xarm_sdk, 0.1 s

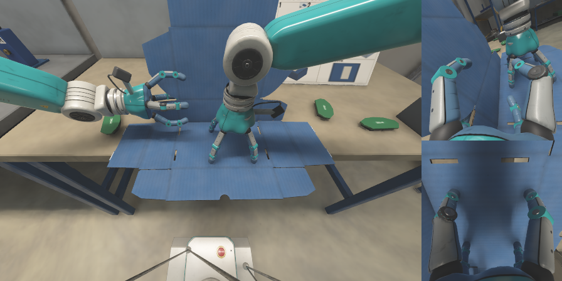R 389 -54 812, 0 0 -100, -71 70 0, 126, tips 0 -73 123, 73 0 122, 0 73 123, -73 0 123. L 458 72 898, 19 -98 -11, -90 -22 37, 89, tips 0 52 124, 52 0 123, 0 -51 123, -52 0 124. Base. Head 0 50. Camera 152 0 1106, 64 0 -77, 0 -100 0
right.set_servo_cartesian([388.8, -53.6, 812.4, 180.0, 0.1, -134.8])
right.set_gripper_position(850)
right.move_thumb(0.0, -72.9, 123.0)
right.move_index(73.1, 0.0, 122.4)
right.move_middle(0.0, 73.1, 123.0)
right.move_ring(-72.6, 0.0, 123.1)
left.set_servo_cartesian([458.3, 72.1, 898.3, 106.2, -67.5, -3.7])
left.set_gripper_position(601)
left.move_thumb(0.0, 52.0, 123.6)
left.move_index(51.6, 0.0, 123.3)
left.move_middle(0.0, -50.6, 123.4)
left.move_ring(-51.8, 0.0, 123.5)
base.move(0.0, 0.0, 0.0)
head.move(0.0, 50.1)

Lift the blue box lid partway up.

right.set_servo_cartesian([388.3, -55.6, 805.3, 179.7, -0.7, -135.2])
right.set_gripper_position(792)
right.move_thumb(0.0, -71.0, 123.6)
right.move_index(71.0, 0.0, 123.9)
right.move_middle(0.0, 72.0, 123.5)
right.move_ring(-70.8, 0.0, 123.9)
left.set_servo_cartesian([447.1, 72.0, 894.2, 107.3, -72.0, -5.0])
left.set_gripper_position(500)
left.move_thumb(0.0, 52.3, 123.6)
left.move_index(51.9, 0.0, 123.3)
left.move_middle(0.0, -42.8, 123.4)
left.move_ring(-52.1, 0.0, 123.5)
